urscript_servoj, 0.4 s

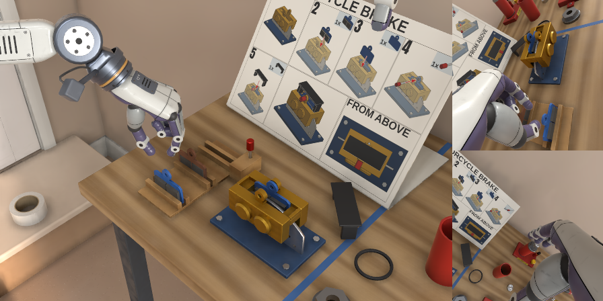R joints 108 21 -72 80 -110 97 -125, 622 -66 1319, 0 0 -100, 100 0 0, 96, tips 15 -12 123, 21 106 124, 4 106 125, -13 107 122, -28 104 102. L joints 66 64 -76 95 100 -49 -31, 556 278 973, 0 -4 -100, -59 80 -3, 9, tips 16 -29 123, 16 -63 125, 6 -44 74, -10 -41 66, -21 -39 59. Torso joints 766. Camera 131 -275 1554, 55 52 -65, 68 -74 -2
servoj([1.8772, 0.3701, -1.2602, 1.3972, -1.9157, 1.6885, -2.1844]) # right
rq_move(0) # right
set_thumb([0.015, -0.012, 0.123]) # right
set_index([0.021, 0.106, 0.124]) # right
set_middle([0.004, 0.106, 0.125]) # right
set_ring([-0.013, 0.107, 0.122]) # right
set_little([-0.028, 0.104, 0.102]) # right
servoj([1.1506, 1.1212, -1.3196, 1.6638, 1.7381, -0.8598, -0.5494]) # left
rq_move(230) # left
set_thumb([0.016, -0.029, 0.123]) # left
set_index([0.016, -0.063, 0.125]) # left
set_middle([0.006, -0.044, 0.074]) # left
set_ring([-0.010, -0.041, 0.066]) # left
set_little([-0.021, -0.039, 0.059]) # left
set_torso([0.766])

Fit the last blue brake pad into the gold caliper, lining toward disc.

servoj([1.1381, 1.0423, -1.2666, 1.5127, 1.9152, -1.0512, -0.9478]) # left
rq_move(220) # left
set_thumb([0.015, -0.028, 0.124]) # left
set_index([0.015, -0.067, 0.126]) # left
set_middle([0.006, -0.043, 0.074]) # left
set_ring([-0.010, -0.040, 0.066]) # left
